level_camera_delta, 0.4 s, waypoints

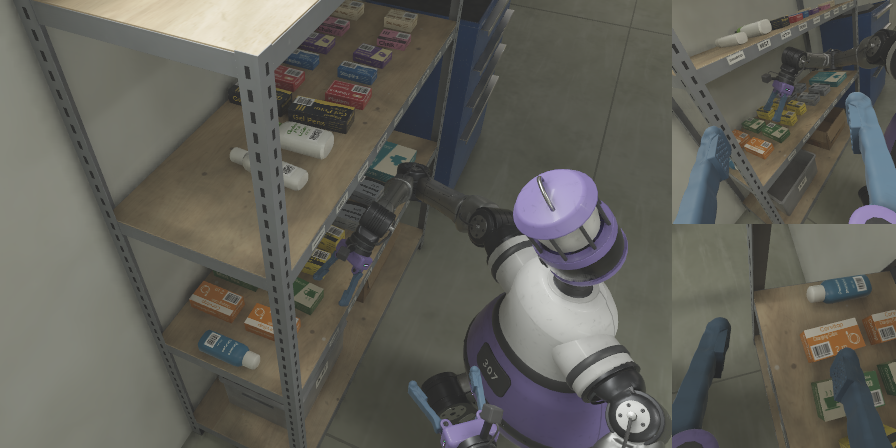R -10 1145 873, -53 74 -42, -63 0 78, 88. L 191 924 497, -25 7 97, 97 1 25, 100. Camera 1404, 0 72 69, 100 0 0

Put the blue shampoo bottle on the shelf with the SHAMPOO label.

R374575481505547490500 L500500500500500500500
